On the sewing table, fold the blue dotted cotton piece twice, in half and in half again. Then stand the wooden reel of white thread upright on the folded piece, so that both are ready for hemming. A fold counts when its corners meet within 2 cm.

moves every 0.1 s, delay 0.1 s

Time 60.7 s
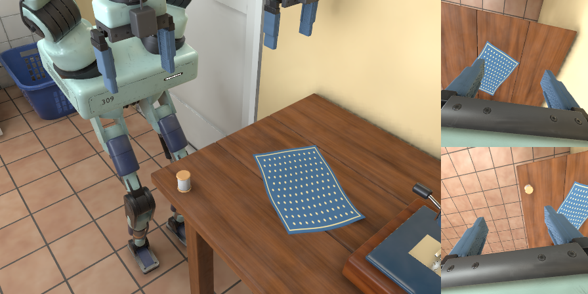C540 R466582386500600500578500563094e406518431 L534588438500600500578500563094e503519506

hold
R500501500 L500501500
Re500493499 Le501493500
R500502500e500486498 L500502501e503486499
R500501500e500478496 Le505478498
Re500473495 Le506473497
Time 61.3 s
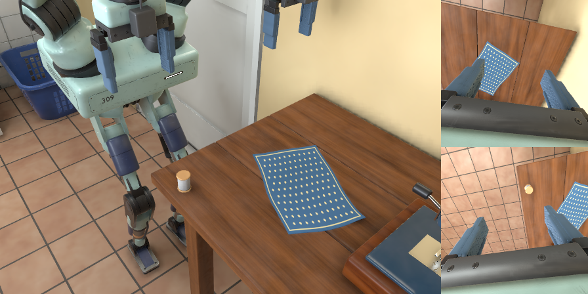C540 R466581386500600500578500563094e406517430 L533588438500600500578500563094e503517506

R500501500e500471494 L500501500e507472495
Re501473493 Le507473495
R500499500e501477494 L500499500e506478495
Re501485495 Le504485496
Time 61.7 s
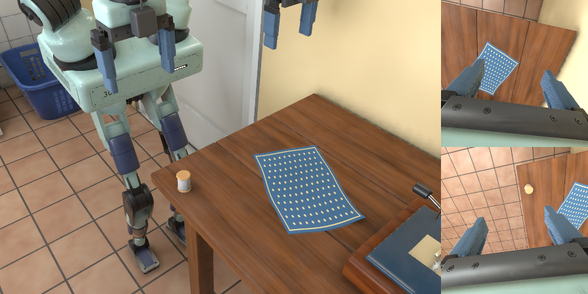C540 R466582386500600500578500563094e407508429 L534588438500600500578500563094e505509505

L500500500
hold
hold
hold
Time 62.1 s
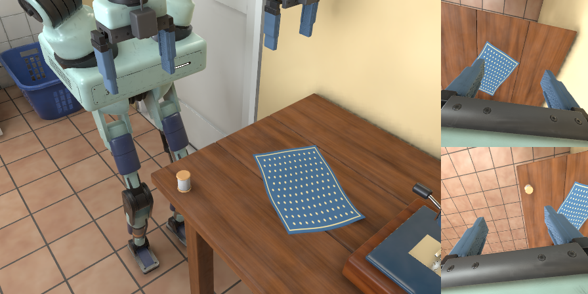C540 R466582385500600500578500563094e407504427 L534588438500600500578500563094e506505504

hold
hold
R516512503500492500495 L490501513
R532524506500484500491 L479503528
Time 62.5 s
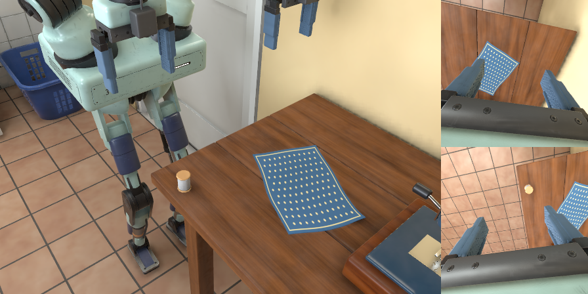C540 R466582385500600500578500563092e407504427 L534588438500600500578500563094e506505504

R546535509500478500500 L469504541
R551537510500476500495 L467504544
R552538510500475500500 L466504545
R552538510500475500495 L465505545
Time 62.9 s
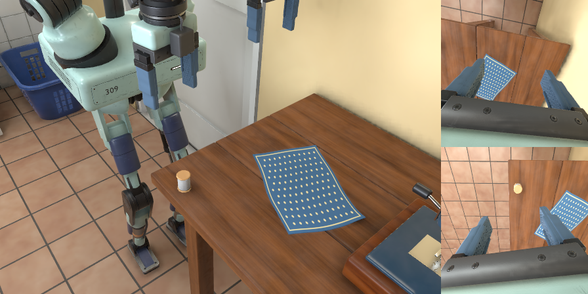C540 R480592388500600500562500579080e416508423 L525589450500600500578500563094e503502514

R552539510500475499500 L465505545
R552539511500475499495 L465505545
R552539510500475499500 L466505545
R551539510499475500495 L468505542
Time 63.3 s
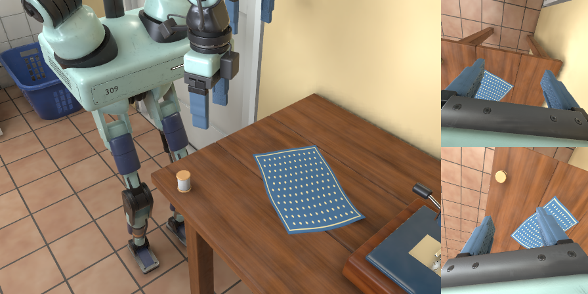C540 R496604391500600500537500593070e430517418 L513591464500600500578500563094e497500528

R551538510499475500500 L477504531
R551538510499475500496 L487502517
R552538510500475499500
R552539510500475499495
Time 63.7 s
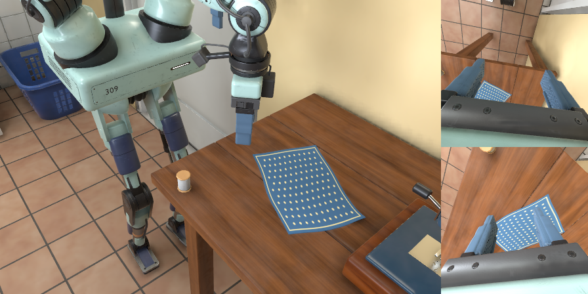C540 R510615394499600500514500599061e445529416 L506592474500600499578500563094e493500540

R552539510500475499500
R549537510500476499500
R535527507500483500500
hold
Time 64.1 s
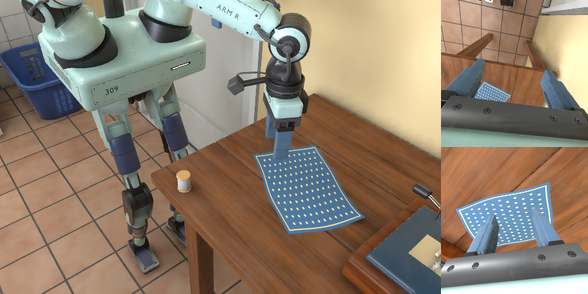C540 R529629398500600500483500598056e459545418 L506592474500600500578500563094e493500540

hold
R501501500
hold
hold
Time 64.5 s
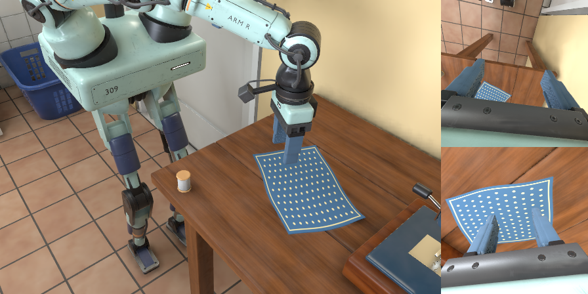C540 R532631399500600500478500597056e463551420 L506592474500600500578500563094e493500540

R501523500
R501544501500499500500
R500554501500499500500
R500546501
R500530500
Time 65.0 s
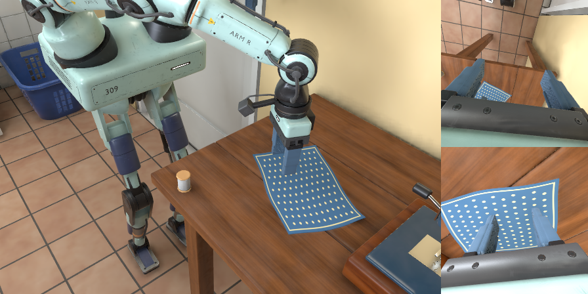C540 R532641399499600500477500597056e465557419 L506592474500600500578500563094e493500540

R500520500
hold
hold
R500503500
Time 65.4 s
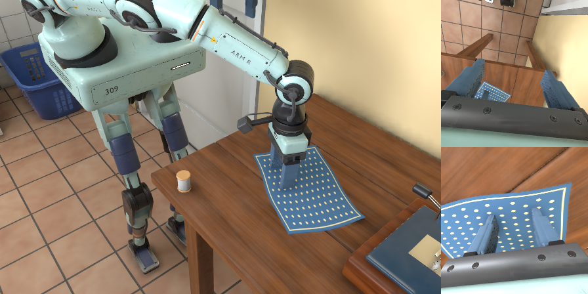C540 R532649399500600500477500597056e466562419 L506592474500600500578500563094e493500540

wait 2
R492503502500502500500
R484503503500505500500
R477503505500507500500
R474503505500508500500
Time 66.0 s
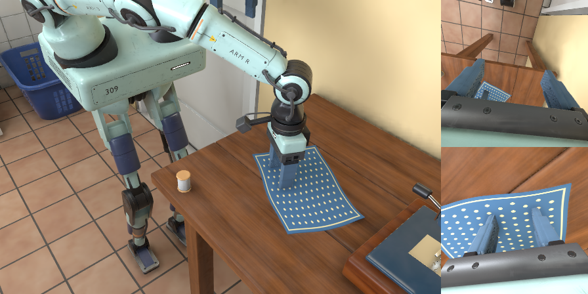C540 R531649400500600500479500598056e465560418 L506592474500600500578500563094e493500540

R473502506500508500500
R473502506500508500500
R473502506500508501500
R473502506500508501500
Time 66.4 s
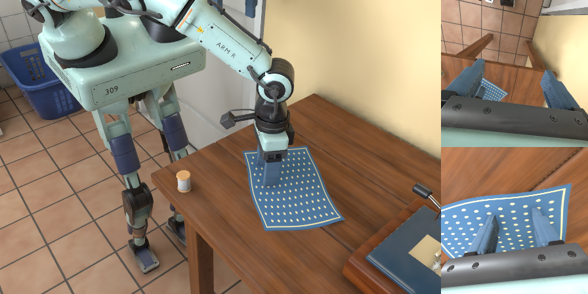C540 R523649401501600500487500599056e460551416 L506592474500600500578500563094e493500540

R473502505500508501500
R473502506500508500500
R473502506500508500500
R474502506500508500500
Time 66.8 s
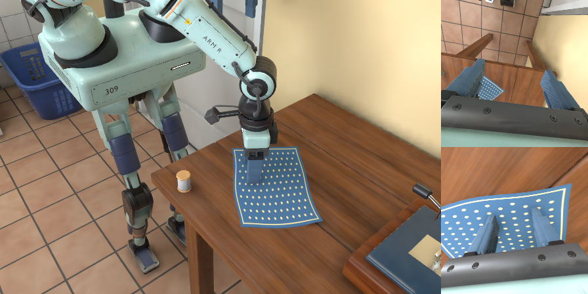C540 R515649403500600500496500600056e457545415 L506592474500600500578500563094e493500540

R481502504500506501500
R489500502
R495493501
R498485500
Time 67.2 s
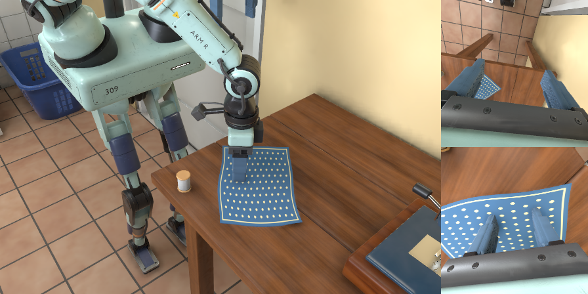C540 R509649404501600500503500600056e454541415 L506592474500600500578500563094e493500540

R500479499500500500500
R500478496
R500480489
R501481481
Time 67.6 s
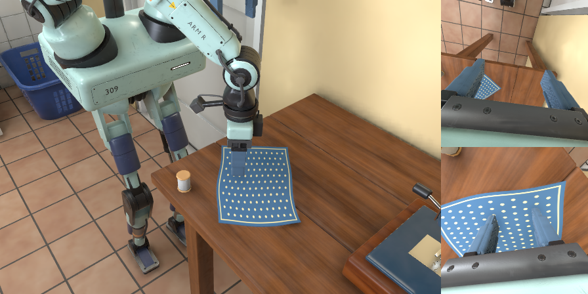C540 R508644404500600500503500600056e452537416 L506592474500600500578500563094e493500540

R502483470
R503484462
R504486452
R504488444
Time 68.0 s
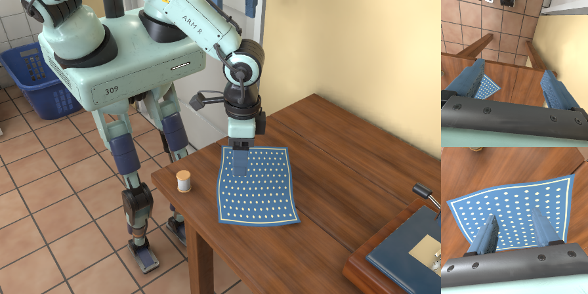C540 R509639398500600500503500600056e449537413 L506592474500600500578500563094e493500540

R505491436
R505492434
R503496450
R501498471
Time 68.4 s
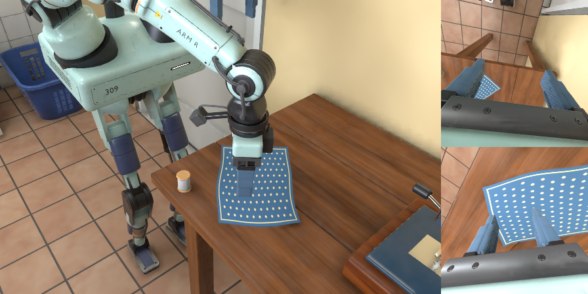C540 R511635377500600500503500600056e450546408 L506592474500600500578500563094e493500540

hold
hold
hold
hold
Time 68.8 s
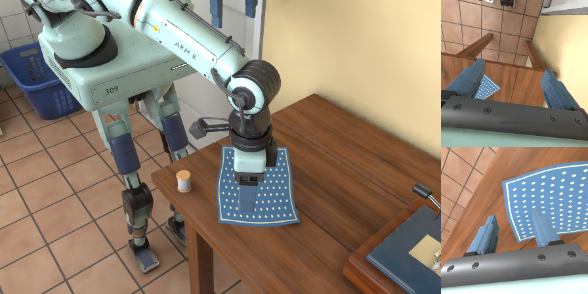C540 R511634370500600500503500600056e451551407 L506592474500600500578500563094e493500540

R513518498501499500500
R523536496502498500500
R525545497
R516540497
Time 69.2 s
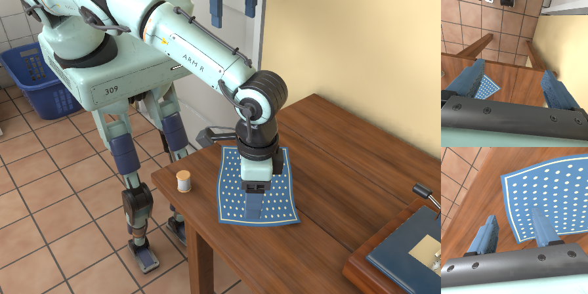C540 R515640369500600501502499600056e454557407 L506592474500600500578500563094e493500540

R507527499
R502518500500500499491
R501510501
R501506504500500500491
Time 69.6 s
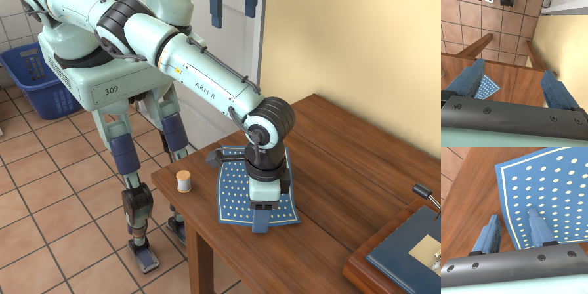C540 R518649369500600502502498600047e459570409 L506592474500600500578500563094e493500540

R500503506
R500503507500500500490
R500503509 L500500500
R500503508500500500490
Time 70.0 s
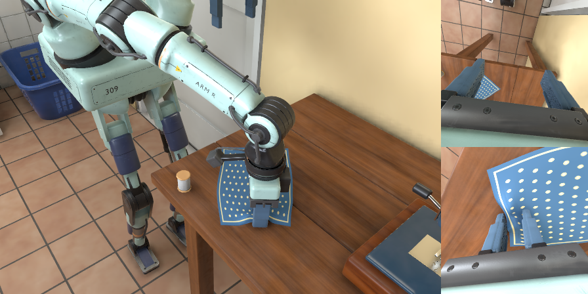C540 R518649370500600502502498600027e459569409 L506592474500600500578500563094e493500540

R500503509
R500503508500500501491
R500503508
R499504507500500500495
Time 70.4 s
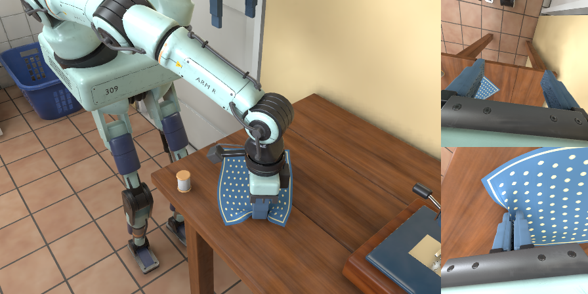C540 R518649373500600502502498600007e458566409 L506592474500600500578500563094e493500540

R499504508
R499504507
R499504506
R500502504
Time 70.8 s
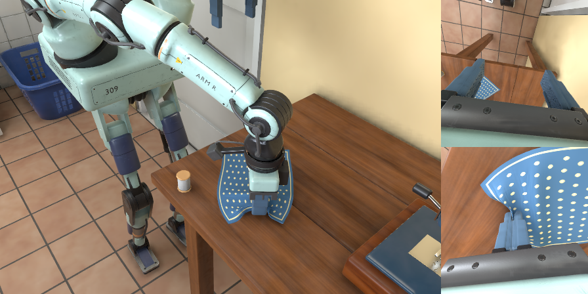C540 R518649374501600502502498600003e458564409 L506592474500600500578500563094e493500540

R500494507
R500483512499500501500
R500472519498500500500
R500467526497500500500
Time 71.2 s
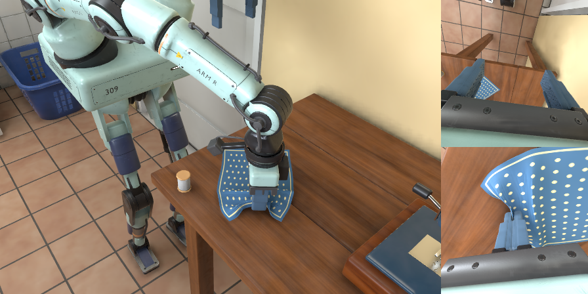C540 R518647377500600501502499600003e457561409 L506592474500600500578500563094e493500540

R500471537495500500500
R501476546493500501500e497453520
R501485551487500501500
R501492549482500501500
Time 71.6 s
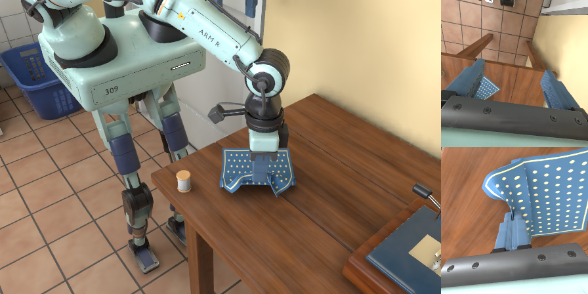C540 R518638389500600495502505600003e456547413 L506592474500600500578500563094e493500540

R500500545478500501500
R500504540477500501500
R500508534476500501500
R501510529477500500500
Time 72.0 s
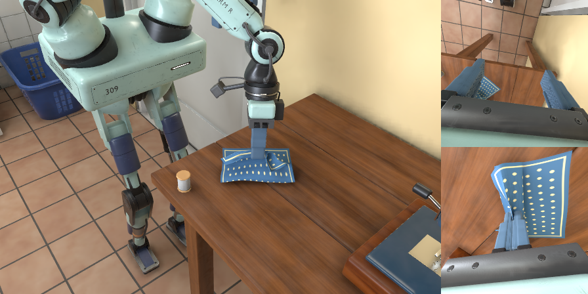C540 R518637403499596472501528596003e460535427 L506592474500600500578500563094e493500540

R501509519482500500500
hold
R500502503
hold
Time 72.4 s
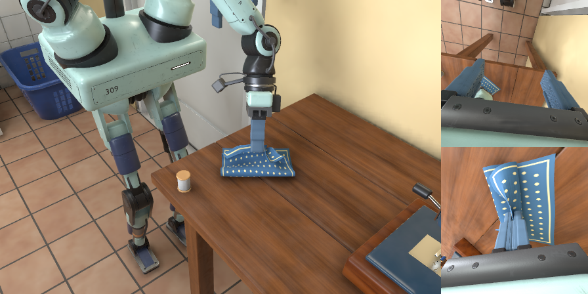C540 R519640409499589455501545589003e467534443 L506592474500600500578500563094e493500540

hold
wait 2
Re498501492
Re496502487
R501501501498500500500e497504488
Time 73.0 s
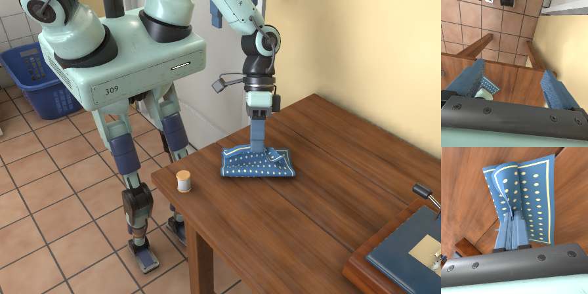C540 R519640409499589455501545589003e468534443 L506592474500600500578500563094e493500540

R504507505492499500500e508510506
R507513510486499500500
R507516513482499500500
R504514513482499500500e521520537
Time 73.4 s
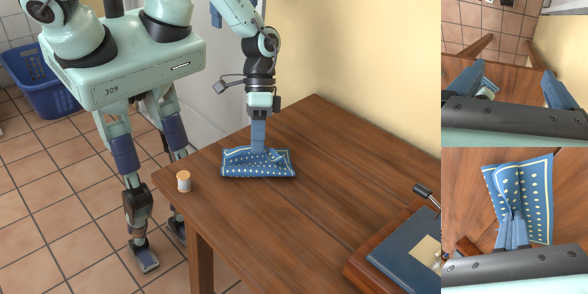C540 R519642411499586449501551586003e469536443 L506592474500600500578500563094e493500540

R501509509487500500500
R500505505
hold
hold
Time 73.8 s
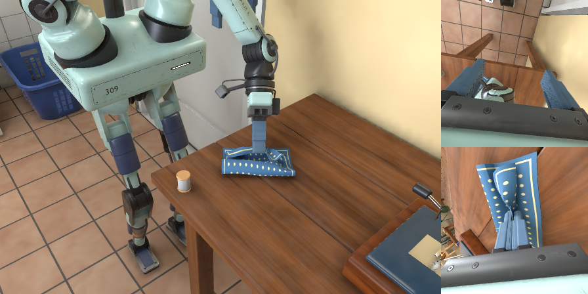C540 R520645414499577436501564577003e474541453 L506592474500600500578500563094e493500540

hold
R500500500
hold
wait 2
R499496497500496500500
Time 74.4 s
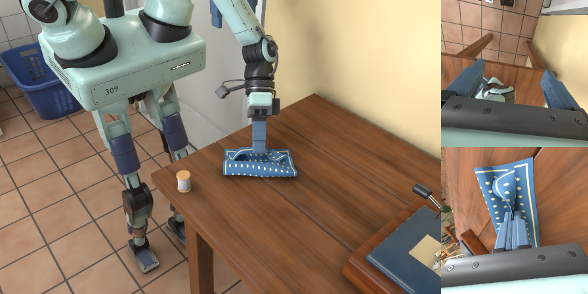C540 R520646414499577436501564577003e474542453 L506592474500600500578500563094e493500540

R498494495500492500500
R498493493
R499495493
hold
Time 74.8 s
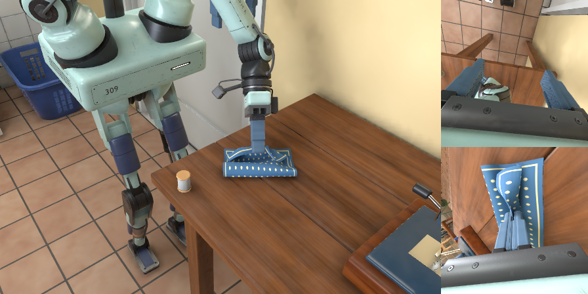C540 R520644413504577436496564577003e473539452 L506592474500600500578500563094e493500540

R500499497500499500519
hold
R500499500500500500506
R500494505501500500500
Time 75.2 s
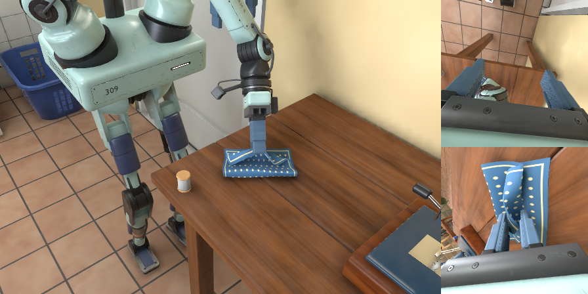C540 R520644412504577436495564577025e473538452 L506592474500600500578500563094e493500540

R499487511504500500508
R499477515510500501500
R499470516516501501503
R499473512518505500500
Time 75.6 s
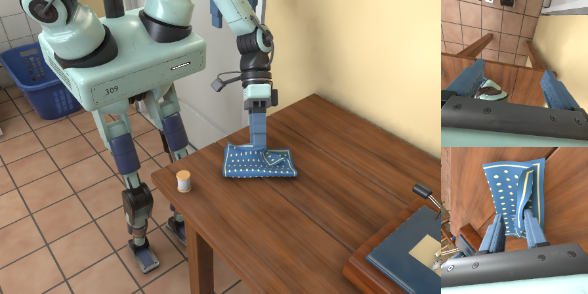C540 R520639415504580441495559580036e471535451 L506592474500600500578500563094e493500540

R499481508516510498500
R499490505512516496500
R499495503509521495500
R498497502507523494500
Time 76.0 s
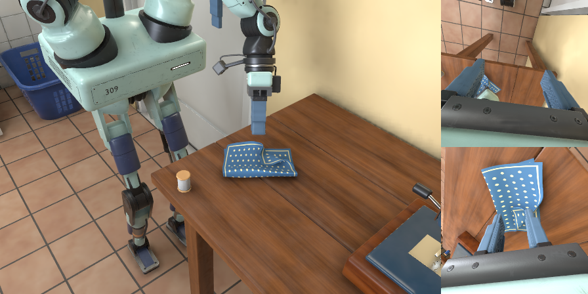C540 R519633417501589454503546589036e465529443 L506592474500600500578500563094e493500540

R499498501507524494503
R499498501506524494500
R499499501506525494500
R499499501506524495500
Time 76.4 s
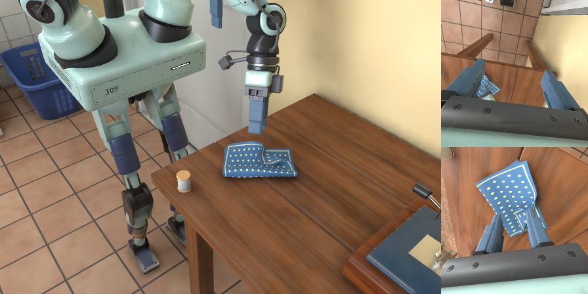C540 R519632418495593462532537587039e464530441 L506592474500600500578500563094e493500540

R499499500506524495500
R499499500507524495500
R500499500506524494500
R500500500506525494500
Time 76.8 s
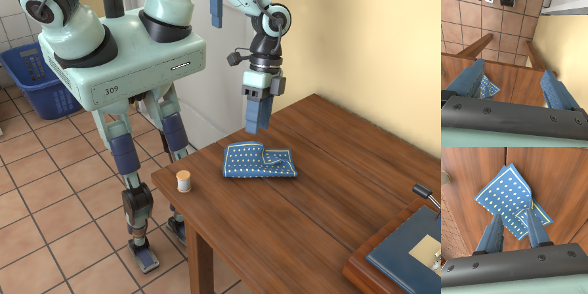C540 R519632418491595471556529577039e464531439 L506592474500600500578500563094e493500540

R500500499506525494503
R500500498506525494500
R500499497506524494500
R501499496506524494500
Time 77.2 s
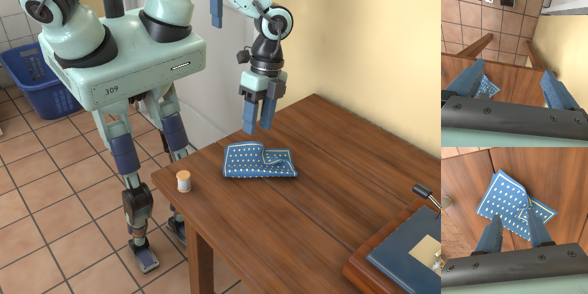C540 R519632418491597480577520560042e463531437 L506592474500600500578500563094e493500540

R500500496507524494500
R501500495507524494500
R501500494506524494500
R501500493506524495500
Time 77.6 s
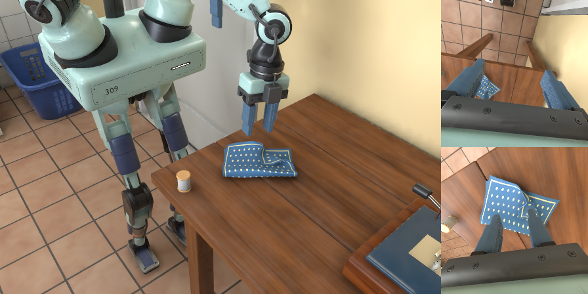C540 R519632417493599489592510539042e462532434 L506592474500600500578500563094e493500540

R501500492506524495503
R502500491506524494500
R501500490506523494500
R501500493504517496500
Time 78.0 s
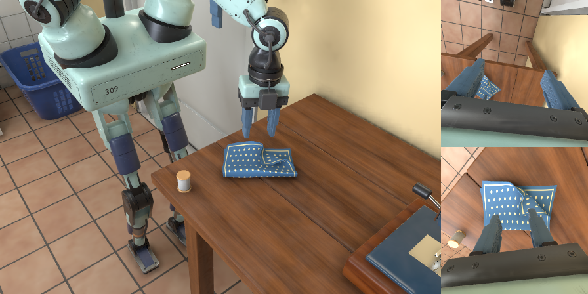C540 R519632414497600497599503513045e460532430 L506592474500600500578500563094e493500540

hold
hold
hold
hold
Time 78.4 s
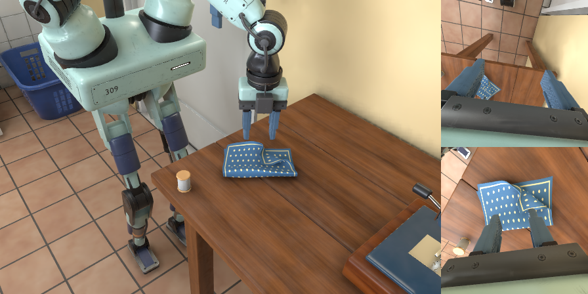C540 R519632413500600500600500502045e459532429 L506592474500600500578500563094e493500540

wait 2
R500501494501492499494
R499502488501484498489
R498504483501478498500
R498505482501476498495
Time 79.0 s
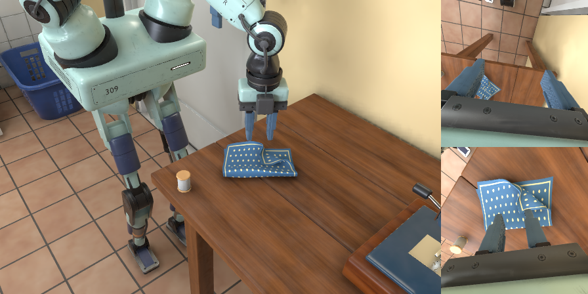C540 R520632412500600500600500505034e458532427 L506592474500600500578500563094e493500540

R498507484501475498500
R498508485501475498496e492511480
R498509487501475497500
R499509488501475497495
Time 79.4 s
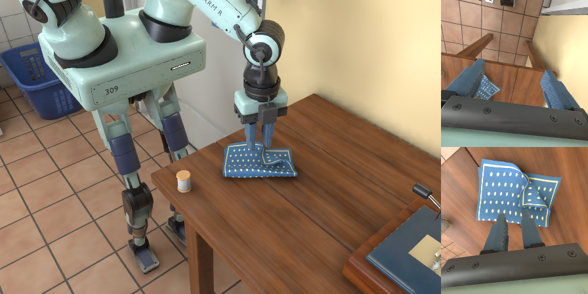C540 R519634406502600502594497535025e456535422 L506592474500600500578500563094e493500540

R499510490501475498500
R499511491501475498495
R499512493501475498500
R499512494501476498497
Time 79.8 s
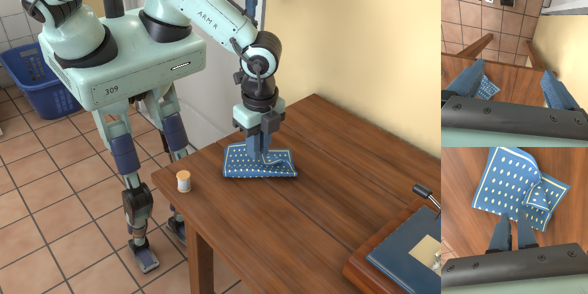C540 R518637402504600504580494559015e454539416 L506592474500600500578500563094e493500540

R500512496501478498500
R500513499501481498500
R500514500501487499500
R500516500
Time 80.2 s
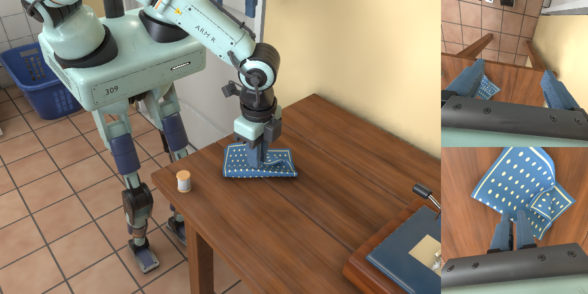C540 R518641401505600506563492577012e454543413 L506592474500600500578500563094e493500540

R500518500
R500518499
R500513499
R500508497
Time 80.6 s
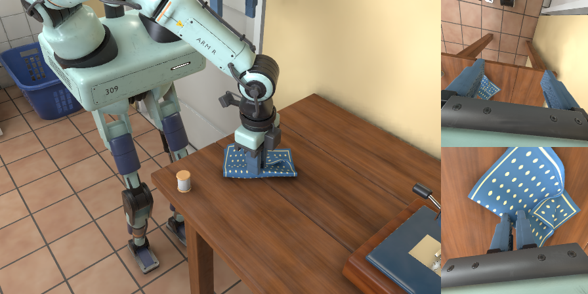C540 R518646401505600507558491581012e455547412 L506592474500600500578500563094e493500540

R500503495
R500501493
R500500491
R500500491
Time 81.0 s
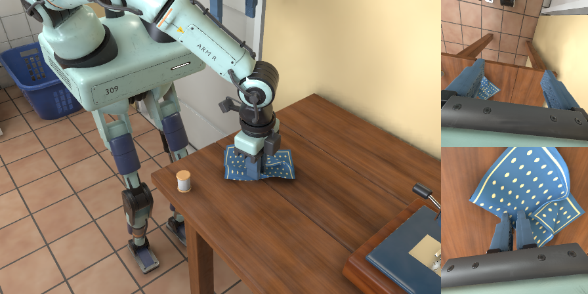C540 R518648400505600507558491581012e455548411 L506592474500600500578500563094e493500540

R500502493
R500503497
R500504499
R500504500500500500510
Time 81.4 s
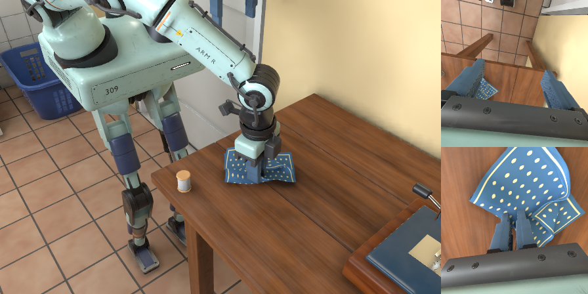C540 R518648397505600507558491581012e455550411 L506592474500600500578500563094e493500540

R501504501499500500500
R503503503498500501512
R504502506497500502500
R505503507497500502515
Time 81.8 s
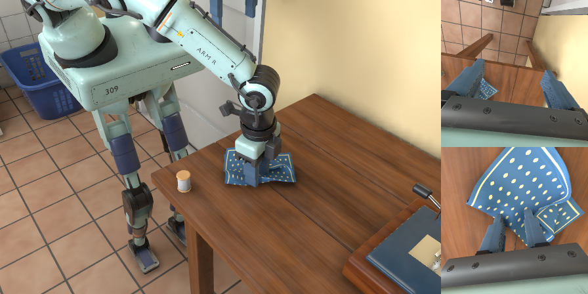C540 R519649398505600507558492581034e455550411 L506592474500600500578500563094e493500540

R507502510
R507502509499500501514
R507502511
R507502509499500501514
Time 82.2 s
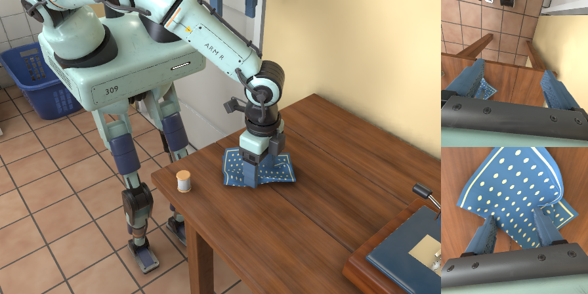C540 R520649400503600504558495581064e458550414 L506592474500600500578500563094e493500540

R507502510
R507502509499500500514
R507502511
R506502509
